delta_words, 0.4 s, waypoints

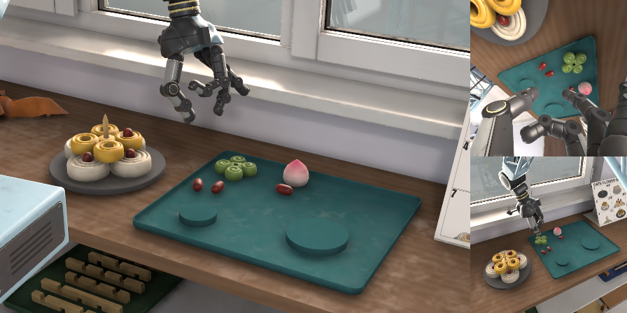R -51 551 1402, 19 95 -26, 81 0 58, 44, tips 0 -31 176, 30 125 156, 0 36 178, -30 -25 119. Camera 716, 1 42 91, 100 -2 0

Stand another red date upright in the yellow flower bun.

R right 65 down 20 near 20 tipaway 7 cw 24 tipleft 3 open 1t500500500i500500500m500500500r500500500
